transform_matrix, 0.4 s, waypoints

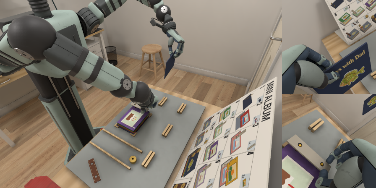R 493 -28 48, -18 -1 -98, 17 98 -4, 8, tips 14 24 91, 16 52 92, 5 38 54, -8 36 48. L 535 207 192, -7 -42 -91, -99 16 0, 0, tips 13 -35 104, 17 -46 106, 4 -45 105, -10 -43 102. Base. Camera 709 -464 534, -37 68 -63, 91 42 -8
right matrix: -0.969 0.171 -0.176 0.493 0.175 0.985 -0.009 -0.028 0.172 -0.040 -0.984 0.048; gripper: 0.008; thumb: 0.014 0.024 0.091; index: 0.016 0.052 0.092; middle: 0.005 0.038 0.054; ring: -0.008 0.036 0.048
left matrix: -0.149 -0.986 -0.071 0.535 -0.894 0.165 -0.417 0.207 0.423 0.001 -0.906 0.192; gripper: 0.000; thumb: 0.013 -0.035 0.104; index: 0.017 -0.046 0.106; middle: 0.004 -0.045 0.105; ring: -0.010 -0.043 0.102
base: 0.000 0.000 0.000

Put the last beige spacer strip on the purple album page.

right matrix: -0.963 0.169 -0.210 0.493 0.174 0.985 -0.003 -0.027 0.206 -0.040 -0.978 0.045; gripper: 0.000; thumb: 0.015 0.027 0.089; index: 0.016 0.046 0.090; middle: 0.005 0.037 0.054; ring: -0.008 0.035 0.048
left matrix: -0.149 -0.986 -0.071 0.535 -0.894 0.165 -0.416 0.207 0.422 0.001 -0.907 0.192; thumb: 0.014 -0.052 0.097; index: 0.017 -0.033 0.100; middle: 0.004 -0.041 0.103; ring: -0.010 -0.042 0.101
